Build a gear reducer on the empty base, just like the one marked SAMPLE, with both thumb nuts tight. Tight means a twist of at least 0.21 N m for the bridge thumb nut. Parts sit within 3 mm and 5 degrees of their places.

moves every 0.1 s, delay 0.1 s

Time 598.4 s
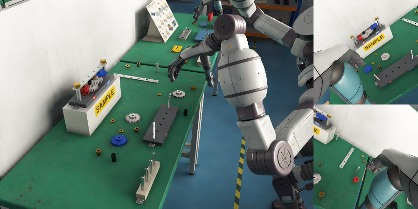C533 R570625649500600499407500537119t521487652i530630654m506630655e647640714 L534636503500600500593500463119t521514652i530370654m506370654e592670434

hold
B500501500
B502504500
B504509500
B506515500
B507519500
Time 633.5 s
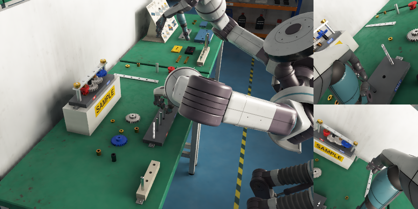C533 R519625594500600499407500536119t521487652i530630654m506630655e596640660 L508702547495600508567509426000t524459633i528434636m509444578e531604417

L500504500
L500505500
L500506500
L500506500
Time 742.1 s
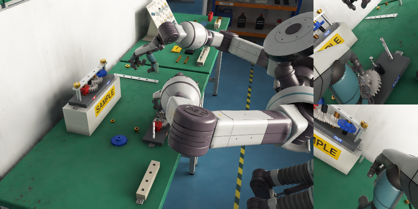C533 R481679611493600502405493531034t524521638i523596640m509554592e601661665 L509706546499600503571503429015t524467634i526419636m508444578e524625413

Lt500499500i500502500
Lt500501500i500499500
L500499500
L500494500t500501500
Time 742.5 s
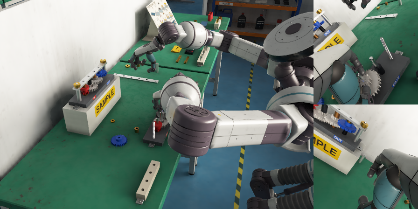C533 R481679611493600502405493531034t524521638i523596640m509554592e601661665 L509707546499600503571503429017t524468634i526418636m508444578e524625413

L500487500t500501500i500499500
L499475499t500504500i499497499
L496467496500499500500t500507500i499492499m500501504e509486493
L484464488500496500500t500509502i499490500m500502508e511491487
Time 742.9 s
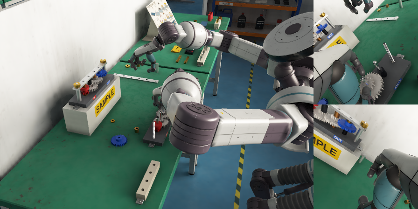C533 R481679611493600502405493531034t524521638i523596640m509554592e601661665 L508700546499600503571503429021t524471634i525415635m508444578e525623412

L472470479500493500500i499492502m500502509
L461483472500490501500t500503501m500501509
L457497469500489501500m500499507
L456508468500488501500m500499505
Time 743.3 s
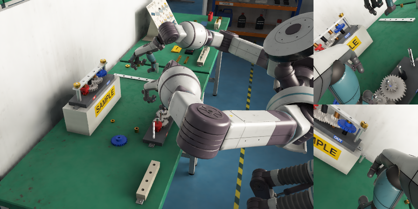C533 R481679610493600502405493531034t524521638i523596640m509554592e601661665 L494690536498600503579504439032t524478635i524406637m508446590e531621404

L457513468500487501500e504515486
L457517468499487501500
L457518469499487501500
R500500500 L458521470500487501500
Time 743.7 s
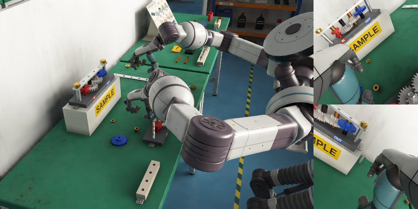C533 R481679611493600502405492531034t524521638i523596640m509554592e601661665 L477696523497600502588504453032t524478635i524406637m508446593e532626398

L460523471500488501500
L464523474500490501500e499514495
L471522479499493501500e498513497
L480520486499495501500
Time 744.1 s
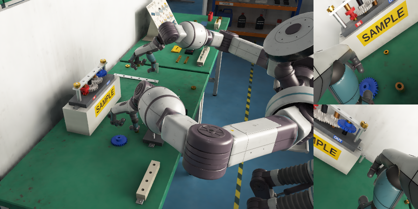C533 R481679611493600502405493531034t524521638i523596640m509554592e601661665 L463704513497600502594504465032t524478635i524406637m508446593e532630397

L488516492
L494512496500498501500
L497508498
L499505499
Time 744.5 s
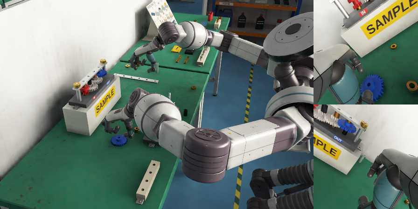C533 R481679611493600502405493531034t524521638i523596640m509554592e601661665 L459711510496600501595505469032t524478635i524406637m508446593e531633397

hold
hold
hold
L500505500t500496498i501504498
L500510500t500494498i501505498
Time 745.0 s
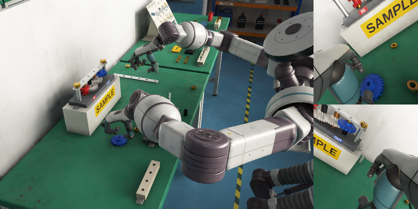C533 R481679611493600502405493531034t524521638i523596640m509554592e601661665 L459711510495600501595505469032t524478635i524406637m508446593e531633397

L500514500t500495498
L500512500i500504499
L500509500i500505500
L500505501t500497500i500505500
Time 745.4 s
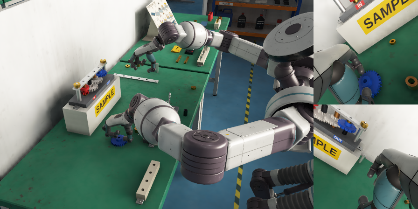C533 R481679611493600502405493531034t524521638i523596640m509554592e601661665 L459717510496600501595505469023t524472633i525413635m508446593e530635397

Lt500496500i501505500
L500501500t500496500i501505500
Lt500497500i501505500
Lt500497500i500505500
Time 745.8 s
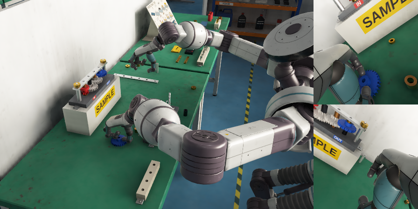C533 R481679611493600502405493531034t524521638i523596640m509554592e601661665 L459717510495600501595505469017t524469633i526418635m508446593e530635397

Lt500497500i500505500
Lt500497500i500499500
Lt500500499i500502499
L500500500t500496498i501505497m500500497
L500497500t501493497i502510496m500501496
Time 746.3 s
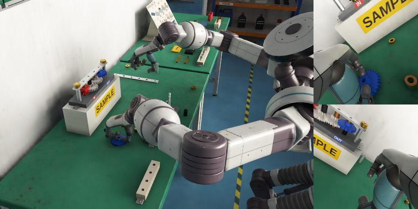C533 R481679611493600502405493531034t524521638i523596640m509554592e601661665 L459717510495600501595505469013t524466633i526421635m508446593e530635397

L500493500t501492497
L500487500t501491498i502510497m500500496
L500485500m500500496
L500485500m500500496
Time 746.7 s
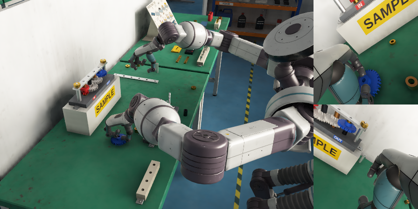C533 R481679611493600502405493531034t524521638i523596640m509554592e601661665 L459715510495600501595505469010t524465633i527423635m508446588e531634397

L500489500t501491496i501509496m500500496
hold
Lm500500496
hold
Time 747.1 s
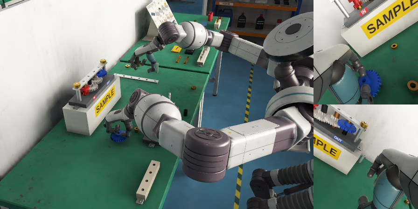C533 R481679611493600502405493531034t524521638i523596640m509554592e601661665 L459710510495600501595505469010t524465633i527423635m508446583e531632397

L500499500m500499497
hold
hold
L507496508500502500500e499502500
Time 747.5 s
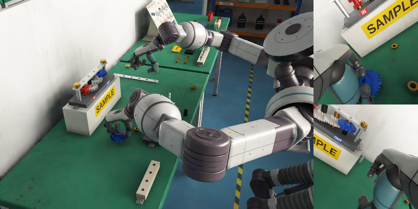C533 R481679611493600502405493531034t524521638i523596640m509554592e601661665 L459710510495600501595505469011t524465633i527423635m508445580e531632397

L515492516500504500500
L524487525500507500500
L529483530500510500500
L534480534500512500500
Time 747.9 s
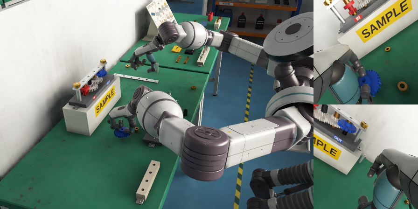C533 R481679610493600502405493531034t524521638i523596640m509554592e601661665 L464707515495600502593505465011t524465633i527423635m508445579e531631398

L536479536500514500500
L537479538500515500500e495488514
L537479538500516499500e494490516
L537480538500516499500
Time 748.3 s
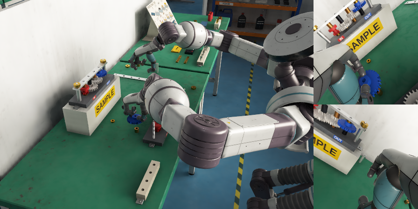C533 R481679611493600502405493531034t524521638i523596640m509554592e601661665 L478699530495600502585506448011t524465633i527423635m508445579e529625403

L537479538500516499500
L538479538500515499500
L537479537500514499500e494485522
L533482534501512499500e494489521
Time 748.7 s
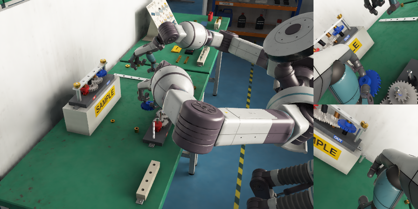C533 R481679611493600502405493531034t524521638i523596640m509554592e601661665 L493691545496600503572505431011t524465633i527423635m508445579e527619411

L527484529501510499500e495490519
L521488522501507499500e497490516
L516490515500505499500e498493512
L511494510500503500500
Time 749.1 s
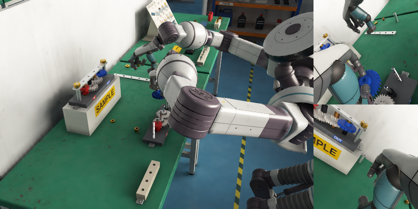C533 R481679611493600502405493531034t524521638i523596640m509554592e601661665 L504684557497600504561504421011t524464633i527423635m508445579e525614419

L506496506
L503498503
hold
L500500500
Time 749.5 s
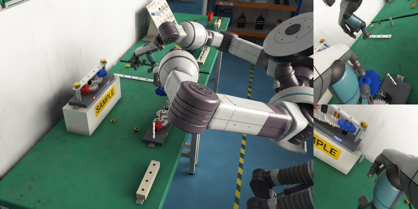C533 R481679611493600502405493531034t524521638i523596640m509554592e601661665 L507682560497600504559504420011t524464633i527423635m508445579e525613422

hold
hold
L504506499
L508512498500501500500
L510517497
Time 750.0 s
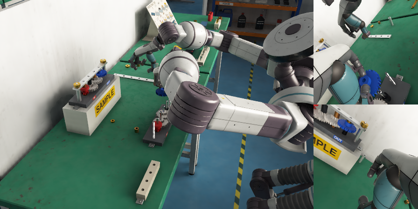C533 R481679611493600502405493531034t524521638i523596640m509554592e601661665 L509684560497600504559504420011t524464633i527423635m508445579e524613422

L509518497
L507517497
L504514498
L502510500
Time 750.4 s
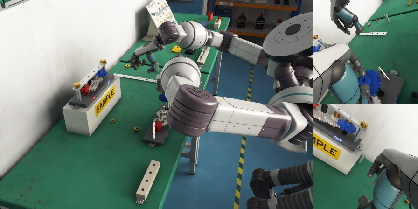C533 R481679611493600502405493531034t524521638i523596640m509554592e601661665 L512691559497600504559505419011t524464633i527423635m508445579e524615421

L501507500e497507500
L500505500
L499504500
L499504500
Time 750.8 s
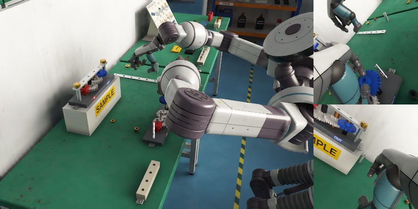C533 R481679611493600502405493531034t524521638i523596640m509554592e601661665 L512694559497600504559504419011t524464633i527423635m508445579e523618422

L500503500t502492497m500499499
hold
hold
L500500500
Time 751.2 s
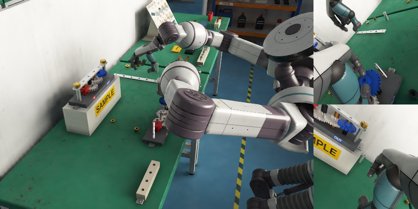C533 R481679611493600502405493531034t524521638i523596640m509554592e601661665 L512695559497600504559504419011t525465633i527423635m508444579e522618422

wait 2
L500503500500501500500
L500507500500502500500
L500511500
L500512501
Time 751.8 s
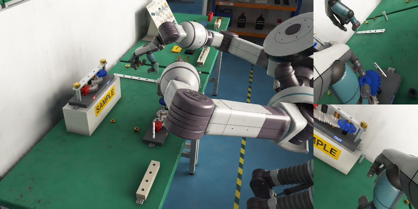C533 R481679611493600502405493531034t524521638i523596640m509554592e601661665 L512696559497600504558504418011t525465633i527423635m508444579e522619422

L500510501
L500508500
hold
L500502500
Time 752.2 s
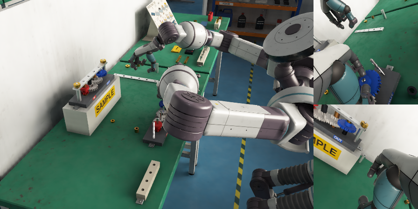C533 R481679611493600502405493531034t524521638i523596640m509554592e601661665 L512700559498600504557504418011t525465633i527423635m508444579e521620422

hold
hold
L500502500
L500504500500499500500
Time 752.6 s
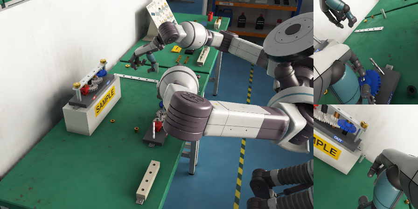C533 R481679611493600502405493531034t524521638i523596640m509554592e601661665 L512701559498600504557504418011t525465633i527423635m508444579e521620422

L501505499
L500505499
L500505499
L500504500
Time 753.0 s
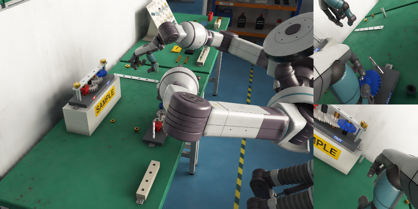C533 R481679611493600502405493531034t524521638i523596640m509554592e601661665 L512702559498600504558504419011t525465633i527423635m508444579e521621423

L500502500
hold
hold
L500500500t501494497i501507497
L500501500t500498499i500502499
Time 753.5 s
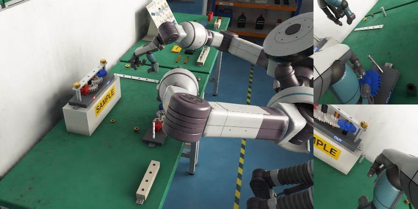C533 R481679611493600502405493531034t524521638i523596640m509554592e601661665 L512704558498600504558504419011t525465633i527423635m508444579e521622423

Lt500501500i500499500
L500498500
L500493500t500502500
L500488500i500500499
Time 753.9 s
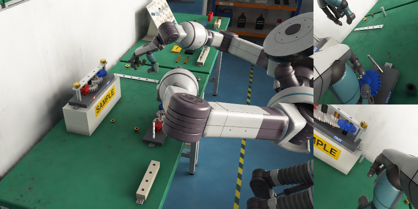C533 R481679611493600502405493531034t524521638i523596640m509554592e601661665 L512703558498600504558504419014t525466633i526421636m508444579e521621423

L499478499500501500500t500503500i500498499e505492495
L495471495500502500500t500507500i499491500m500501504e508490490
L482472485500505500500t500509501i499489500m500502508e511496478
L470480475501509500500t500505500i499493500m500502509e513506468
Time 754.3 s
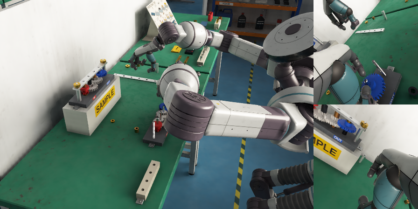C533 R481679611493600502405493531034t524521638i523596640m509554592e601661665 L511694557497600504556505417021t525471633i526416635m508445581e524618418

L463494468501511500500t499500500m500501509e512516464
L460503466501512500500m500500506e510522466
L460511467501513500500m500499504e507526472
L461515468501514500500m500499502e506527475
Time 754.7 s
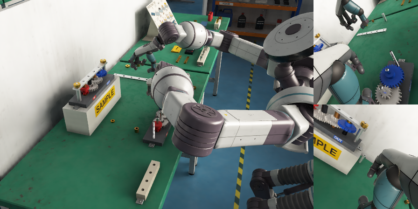C533 R481679610493600502405492531034t524521638i523596640m509554592e601661665 L498692547497600505545506411025t524474634i525411635m508446590e527623408

L463520469501513501500e504529480
L466524471501512501500m500500501
L472528476501510500500
L479528483501507500500
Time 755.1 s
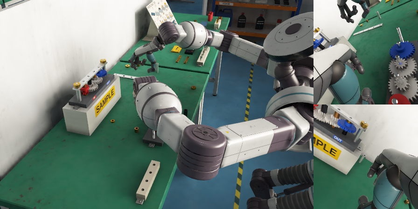C533 R481679611493600502405492531034t524521638i523596640m509554592e601661665 L482700533498600508526508404025t524473634i525411635m508446593e529637398

L487525490500504500500
L494520496500502501500
L498513499
L500508499
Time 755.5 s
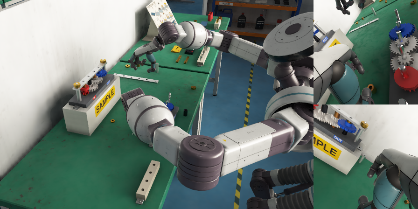C533 R481679611493600502405493531034t524521638i523596640m509554592e601661665 L477709530499600509521509403025t524473634i525411635m508446593e529641398

L500504499500500500500
hold
hold
hold
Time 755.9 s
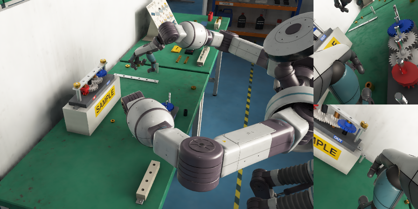C533 R481679611493600502405493531034t524521638i523596640m509554592e601661665 L477711529498600509521509403025t524473634i525411635m508446593e529642398

L500506499t500496500i500503500
L499512498t500495500i500505500
L499517498
L499516499i500505500
L500512500i500505500
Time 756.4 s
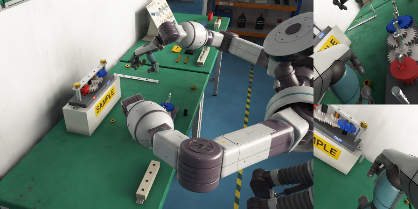C533 R481679611493600502405493531034t524521638i523596640m509554592e601661665 L477715529498600509521509403018t524469634i525415635m508446593e528643398

L500507500t500499499i500505500
L501502500500500500500t500497499i500505500
Lt500496500i500505500
L500500500i500505500
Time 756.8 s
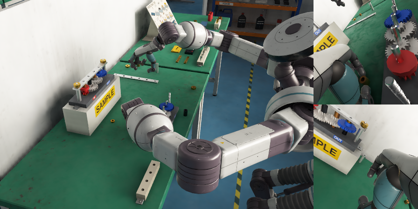C533 R481679611493600502405493531034t524521638i523596640m509554592e601661665 L477719529498600509521509403014t524467633i526421635m508446593e528644398

Lt500497500i501505500
Lt500497500i501505500
Lt500497500i500502500
Lt500500499i500501499
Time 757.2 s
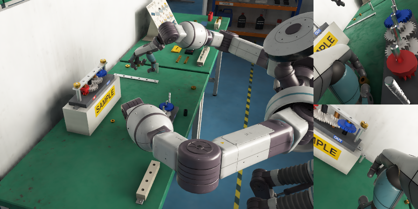C533 R481679611493600502405493531034t524521638i523596640m509554592e601661665 L477719529499600509521509403007t524463633i527426636m508446593e528644398

L500499500t500498498i500503498m500500497
L500497500t501496498i501505497m500501496
L500493500
L500488500t501494498i501505498m500500496
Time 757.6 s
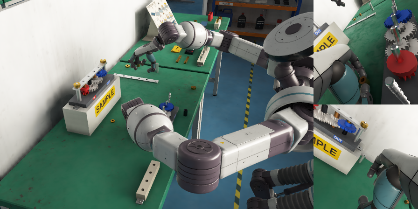C533 R481679611493600502405493531034t524521638i523596640m509554592e601661665 L477718529499600508521509403006t524463633i527427635m509446590e528644398

L500485500m500500496e501498499
L500486500m500500496e501499499
L500490500m500500496
L500494500
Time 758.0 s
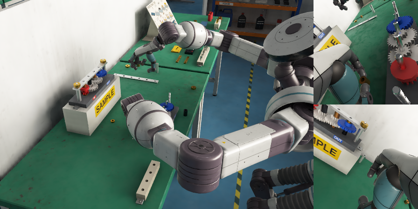C533 R481679611493600502405493531034t524521638i523596640m509554592e601661665 L477713529498600508521509403005t524462633i527427635m509446586e529643397

L500497500i501505498m500500496
hold
Lm500499497
hold
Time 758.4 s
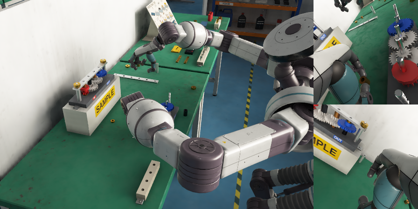C533 R481679611493600502405493531034t524521638i523596640m509554592e601661665 L477712529498600509521509403005t524462633i527427635m509446581e529642397

L500494500
L501484500m500499499
L504471499500498500500
L508461498500497500500
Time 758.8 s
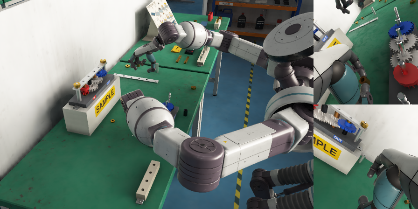C533 R481679611493600502405493531034t524521638i523596640m509554592e601661665 L477708529498600509521509403006t524462633i527427635m509445579e529641397

L517458496500495500500
L529461493500493500500e516485484
L537471491500492499500e518490481
L538482490500492499500e518495480
